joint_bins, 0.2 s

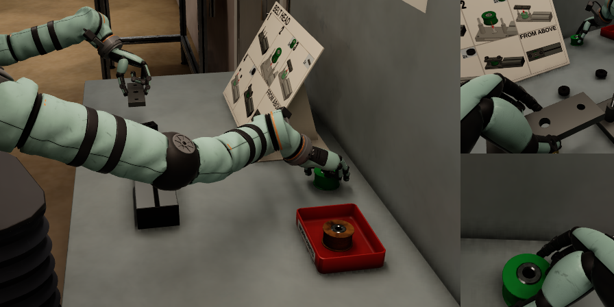R joints 59 27 -43 46 30 -55 119, 728 -235 26, 46 34 -82, 60 -80 0, 46, tips 13 -1 105, 13 79 105, 5 37 63. L joints 34 50 -18 92 110 -77 29, 511 218 118, -24 -53 -81, -91 42 0, 21, tips 13 -16 104, 13 -63 105, 5 -37 53. Torso joints 290. Base. Camera -78 -1032 664, 50 73 -47, 82 -57 0

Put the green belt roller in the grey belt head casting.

129 127 128 125 127 132 127 101 128 135 128 128 120 128 128 128 128 128 128 128 128 128 128 128 18 128 128 128 128 128 128 128 128 128 128 128 128 128
